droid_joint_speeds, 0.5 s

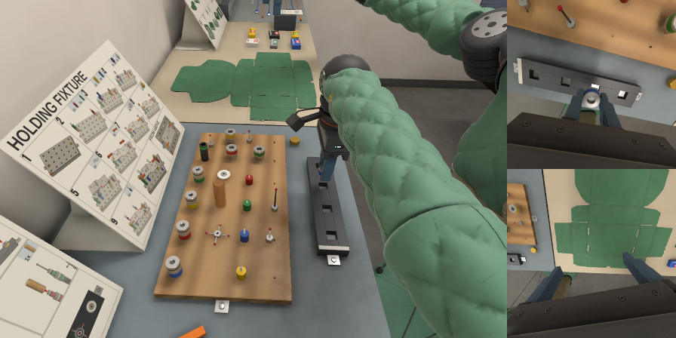R joints 52 90 -24 115 -78 115 -152, 528 -612 273, 0 0 -100, 0 -100 0, 110. L joints 95 20 -91 122 93 -88 87, 532 -112 66, 0 0 -100, -26 -97 0, 29. Torso joints 579. Base. Camera 799 336 516, -17 -72 -67, -98 22 1

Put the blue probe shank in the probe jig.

[0.00, 0.00, 0.00, 0.00, 0.00, 0.00, 0.00, 0.00, -0.04, -0.03, -0.04, 0.02, -0.07, 0.03, 0.05, 0.99, 0.001, 0.000, 0.000, 0.000]
